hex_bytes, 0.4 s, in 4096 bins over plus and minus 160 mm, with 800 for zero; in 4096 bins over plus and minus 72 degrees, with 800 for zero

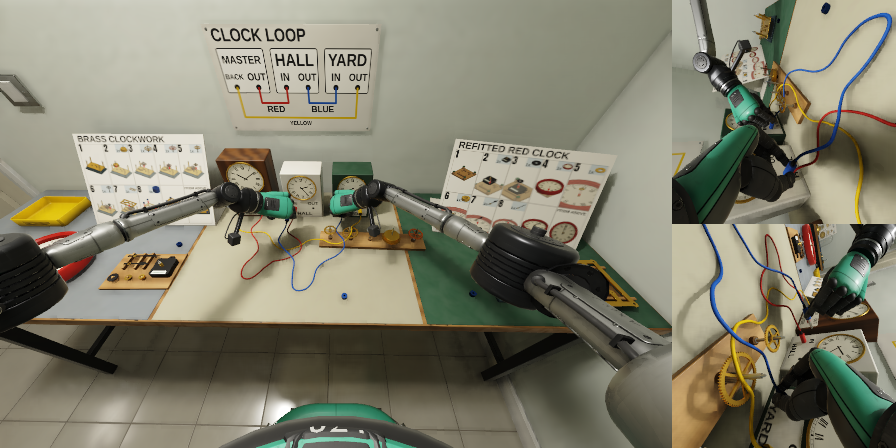R 19 520 568, 2 84 55, -100 0 3, 0, tips 17 38 125, 17 52 125, 6 44 64, -10 42 57, -21 40 52. L -156 488 523, 1 80 60, -100 0 2, 2, tips 15 -35 124, 16 -59 125, 7 -45 64, -10 -43 57, -21 -41 52. Base. Head 0 42. Camera 1389, 0 71 71, 100 0 0

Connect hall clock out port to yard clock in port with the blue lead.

8197FC7F9800800800FED7F472A8327E18F283B8008038417FF7F38348077F48428097A1820800800800FFF800800800800800800800800800800800800800800800805803800800800
